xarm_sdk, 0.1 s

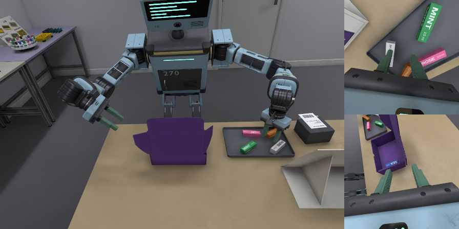R 654 -237 250, 9 73 -67, 99 -16 -5, 49. L 568 418 81, 1 -1 -100, -79 -61 0, 44. Base. Camera 1321 47 782, -80 -8 -60, -5 100 -6
right.set_servo_cartesian([653.7, -237.1, 250.0, -176.1, -47.4, 78.1])
right.set_gripper_position(380)
left.set_servo_cartesian([567.6, 417.6, 81.1, -180.0, -0.6, -52.1])
left.set_gripper_position(341)
base.move(0.0, 0.0, 0.0)

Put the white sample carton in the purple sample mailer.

right.set_servo_cartesian([653.7, -237.2, 249.6, -176.1, -47.4, 78.1])
left.set_servo_cartesian([571.3, 456.6, 76.9, -180.0, -0.5, -45.3])
base.move(0.0, -0.2, 0.0)
